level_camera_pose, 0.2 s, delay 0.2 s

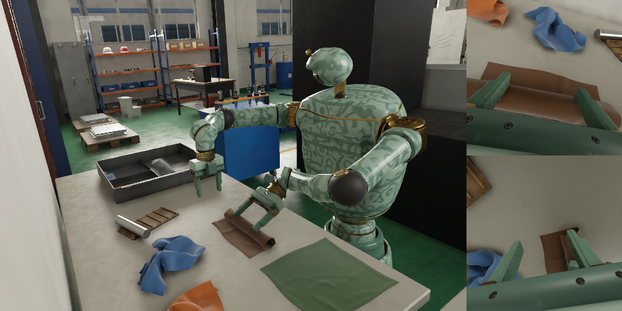R -115 461 983, 0 100 0, 85 0 53, 68. L 8 523 873, -76 45 -46, -52 0 85, 100. Base. Camera 570, -2 32 95, 100 7 0
R471615496500600500585500553068 L502631468424545454448500585100 B500500500

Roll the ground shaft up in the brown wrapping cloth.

L500632467424545454448500585100
